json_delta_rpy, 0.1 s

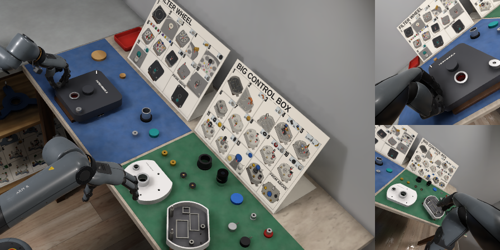R 465 -317 1095, 0 0 -100, 100 0 0, 96, tips 17 -13 122, 29 106 123, 6 107 125, -18 107 121. L 441 327 929, -1 0 -100, -94 -33 1, 15, tips 17 -31 124, 25 -62 125, 6 -63 124, -13 -41 67. Base. Camera 291 -1117 2180, 30 64 -71, 93 -35 8

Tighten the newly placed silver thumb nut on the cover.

{"left": {"grip": 0.00, "thumb": {"thumb_x": 0.8, "thumb_y": -4.6, "thumb_z": -1.8}, "index": {"index_x": -0.1, "index_y": 2.0, "index_z": -1.0}, "middle": {"middle_x": 0.0, "middle_y": 2.1, "middle_z": -1.0}, "ring": {"ring_x": 0.0, "ring_y": 0.0, "ring_z": -1.0}}}
